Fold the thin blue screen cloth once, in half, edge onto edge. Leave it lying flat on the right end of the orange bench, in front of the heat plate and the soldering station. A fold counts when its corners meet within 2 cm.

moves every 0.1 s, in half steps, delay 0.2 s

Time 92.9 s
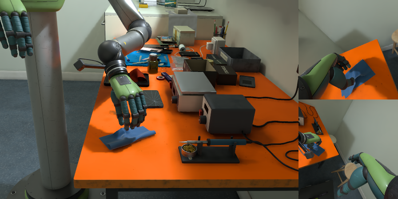C523 R419542428500600499560499420096t515488623i521606624m504606625r487607622l472604602e327531460 L484597432511598481453522585034t515478624i521429625m504429625r488428622l472426610e488555546

L480512513526500514500e502488472
L488512510521500511500
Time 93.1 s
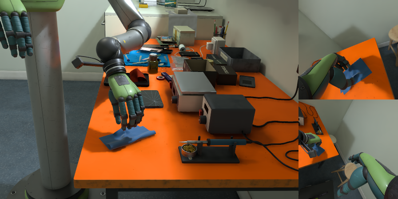C523 R419542428500600499560499420096t515488623i521606624m504606625r487607622l472604602e327531460 L481597433505599490450511586034t515478624i521429625m504429625r488428622l472426610e488554544

L492516511515500508500
L502516514508502503500
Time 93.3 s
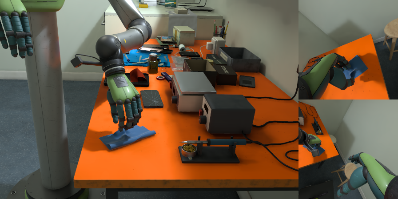C523 R419542428500600499560499420096t515488623i521606624m504606625r487607622l472604602e327531460 L479599435500600499450501587034t515478624i521429625m504429625r488428622l472426610e488553541

L506516517502506500500
L506514515500506500500
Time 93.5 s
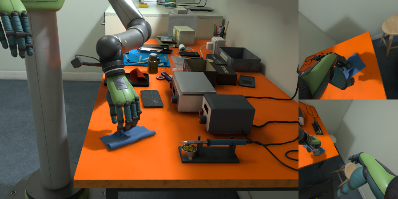C523 R419542428500600499560499420096t515488623i521606624m504606625r487607622l472604602e327531460 L478600437498600504450495587034t515478624i521429625m504429625r488428622l472426610e488553540

L505512511500504500500
L503510508500504500500
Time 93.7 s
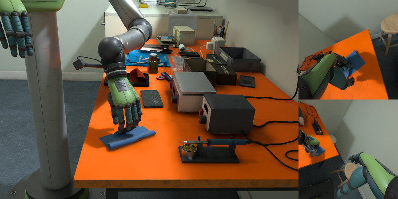C523 R419542428500600499560499420096t515488623i521606624m504606625r487607622l472604602e327531460 L479602439498600504452495588034t515478624i521429625m504429625r488428622l472426610e489553541

L503506506
hold
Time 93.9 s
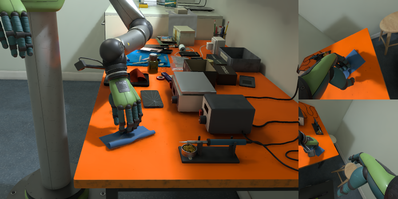C523 R419542428500600499560499420096t515488623i521606624m504606625r487607622l472604602e327531460 L479603439498600505454495588034t515478624i521429625m504429625r488428622l472426610e489553543

hold
hold
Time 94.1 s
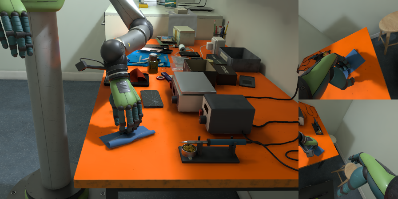C523 R419542428500600499560499420096t515488623i521606624m504606625r487607622l472604602e327531460 L480604440498600504454495589034t515478624i521429625m504429625r488428622l472426609e490553543

hold
L500494500
L502488500
L507480507500496502500
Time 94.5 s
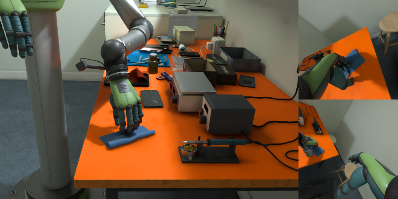C523 R419542428500600499560499420096t515488623i521606624m504606625r487607622l472604602e327531460 L480604440498600504454495589034t515478624i521429625m504429625r488428622l472426610e490553544

L512476518502490502500
L516480531506484503500
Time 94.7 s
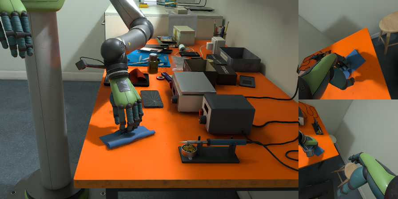C523 R419542428500600499560499420096t515488623i521606624m504606625r487607622l472604602e327531460 L480602440498600504454495589034t515478624i521429625m504429625r488428622l472426609e490553544

L519486539506482503500
L517496539506484503500
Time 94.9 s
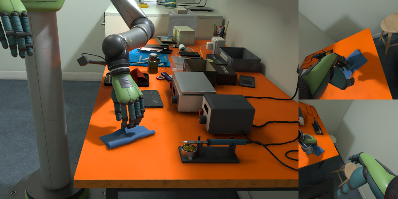C523 R419542428500600499560499420096t515488623i521606624m504606625r487607622l472604602e327531460 L481600442497600505451494587034t515478624i521429625m504429625r488428622l472426609e491552545

L512506530504488503500
L506506515
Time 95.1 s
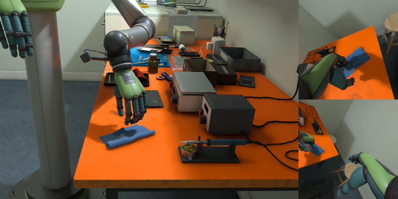C523 R419542427500600499560499420096t515488623i521606624m504606625r487607622l472604602e327531460 L483598446495600507445492583034t515478624i521429625m504429625r488428622l472426609e493552547

L501502506500498500500
L500500500
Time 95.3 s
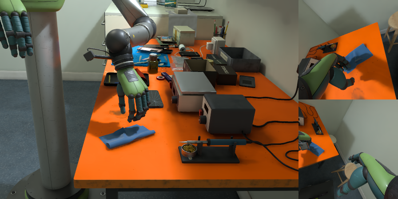C523 R419542428500600499560499420096t515488623i521606624m504606625r487607622l472604602e327531460 L484599450494600508441490580034t515478624i521429625m504429625r488428622l472426609e493552550

hold
L500502500
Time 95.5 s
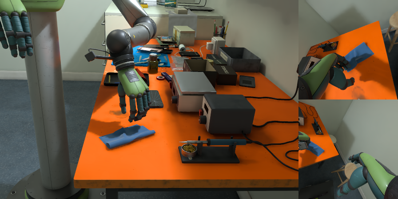C523 R419542428500600499560499420096t515488623i521606624m504606625r487607622l472604602e327531460 L485599451494600508441490580034t515478624i521429625m504429625r488428622l472426609e493552551

L498512502
L497522504
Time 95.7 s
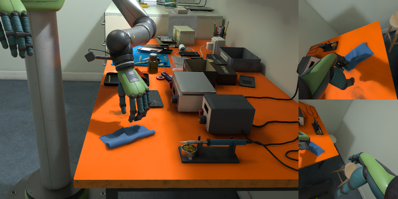C523 R419542428500600499560499420096t515488623i521606624m504606625r487607622l472604602e327531460 L485599451494600508441490580034t515478624i521429625m504429625r488428622l472426609e493552551

L497524504
L500520502
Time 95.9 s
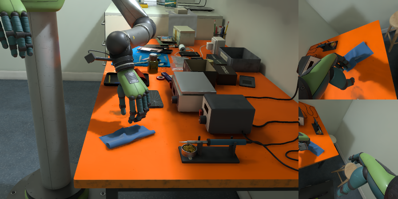C523 R419542428500600499560499420096t515488623i521606624m504606625r487607622l472604602e327531460 L484601451494600508441490580034t515478624i521429625m504429625r488428622l472426610e493553551

L504512503500502500500
L506504503500504500500
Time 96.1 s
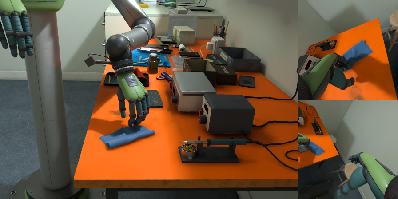C523 R419542428500600499560499420096t515488623i521606624m504606625r487607622l472604602e327531460 L484603451494600508441490580034t515478624i521429625m504429625r488428622l472426609e492553551

L510502503500506500500
L514502504500510500500
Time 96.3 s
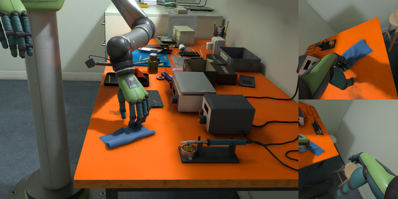C523 R419542428500600499560499420096t515488623i521606624m504606625r487607622l472604602e327531460 L485604451494600508442490581034t515478624i521430625m504429625r488428622l472426609e492553552

L514502502502510500500i500499500
L512500500502510500500i500498501
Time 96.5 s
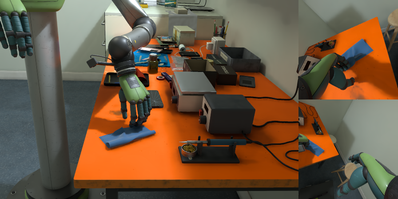C523 R419542428500600499560499420096t515488623i521606624m504606625r487607622l472604602e327531460 L486604452494600508444491582034t515478624i521430625m504429625r488428622l472426610e493553552

L508500499
hold
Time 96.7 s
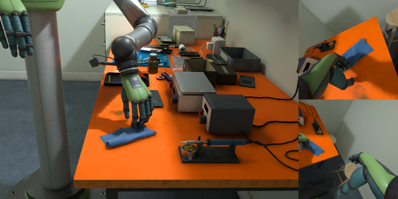C523 R419542428500600499560499420096t515488623i521606624m504606625r487607622l472604602e327531460 L487604452494599508447490584034t515478624i521430625m504429625r488428622l472426610e494552553

hold
L500494500
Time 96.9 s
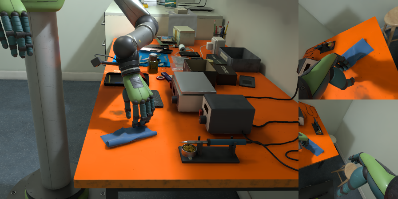C523 R419542428500600499560499420096t515488623i521606624m504606625r487607622l472604602e327531460 L488604452495599509449490585034t515478624i521429626m504429625r488428622l472426610e495551553

L500484502
L497466504496500497500
L495450507492500497500i500500499e518486513
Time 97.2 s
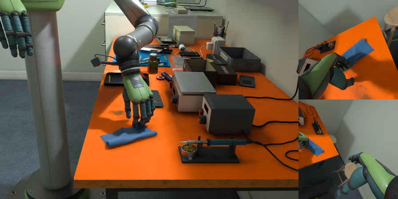C523 R419542428500600499560499420096t515488623i521606624m504606625r487607622l472604602e327531460 L488603452495599509449490585034t515478624i521428626m504429625r488428622l472426610e495551553

L489434519489500494500
L484424530487500492500i500501500
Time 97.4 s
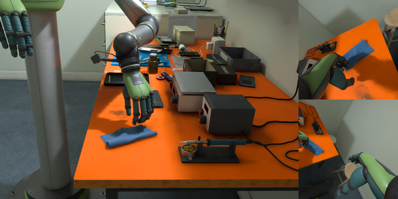C523 R419542428500600499560499420096t515488623i521606624m504606625r487607622l472604602e327531460 L488600452495600508449491585035t515478624i521428626m504429625r488428622l472426610e496551554

L478426539485500490500
L478434539485500490500
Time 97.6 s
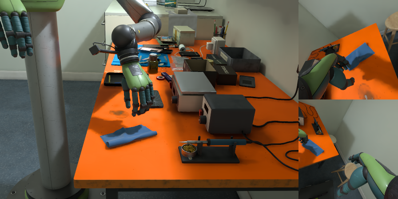C523 R419542427500600499560499420096t515488623i521606624m504606625r487607622l472604602e327531460 L487593454497600503448496586034t515478624i521428625m504429625r488428622l472426609e499549556

L482452530489500494500
L489470521492500497500
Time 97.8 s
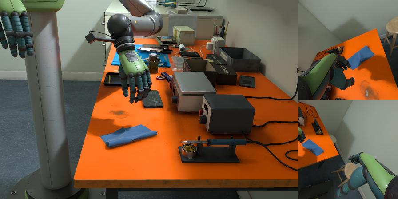C523 R419542428500600499560499420096t515488623i521606624m504606625r487607622l472604602e327531460 L484584458501600497448503586034t515478624i521429625m504429625r488428622l472426610e501547561

L495488509
hold
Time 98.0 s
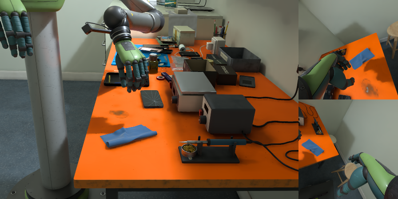C523 R419542428500600499560499420096t515488623i521606624m504606625r487607622l472604602e327531460 L482579461504600492448509585034t515478624i521429626m504429625r488428622l472426610e502546564

hold
hold
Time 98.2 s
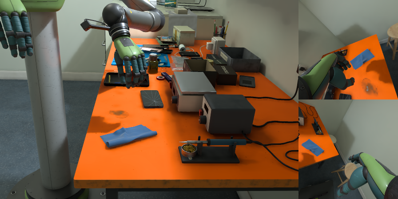C523 R419542428500600499560499420096t515488623i521606624m504606625r487607622l472604602e327531460 L482577462505599491448510585034t515478624i521429626m504429625r488428622l472426609e502546566

hold
hold
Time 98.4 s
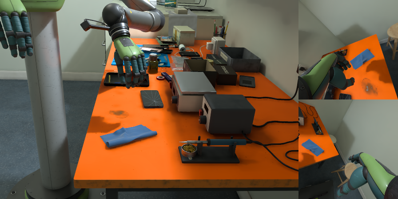C523 R419542428500600499560499420096t515488623i521606624m504606625r487607622l472604602e327531460 L482577462505599491449510585034t515478624i521429626m504429625r488428622l472426609e502546565

hold
hold
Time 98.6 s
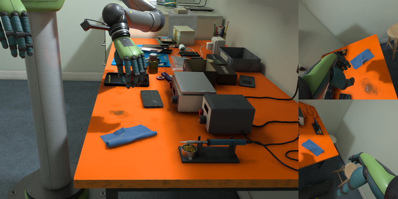C523 R419542428500600499560499420096t515488623i521606624m504606625r487607622l472604602e327531460 L482577462505599491449510585034t515478624i521429626m504429625r488428622l472426610e502546565

hold
hold
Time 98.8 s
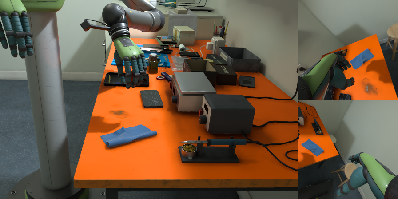C523 R419542428500600499560499420096t515488623i521606624m504606625r487607622l472604602e327531460 L482577462505599491449510585034t515478624i521429626m504429625r488428622l472426609e502546565

hold
hold
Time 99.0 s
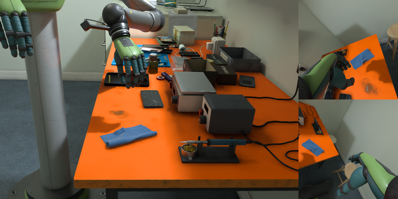C523 R419542428500600499560499420096t515488623i521606624m504606625r487607622l472604602e327531460 L482577462505599491449510585034t515478624i521429626m504429625r488428622l472426609e502546565

done
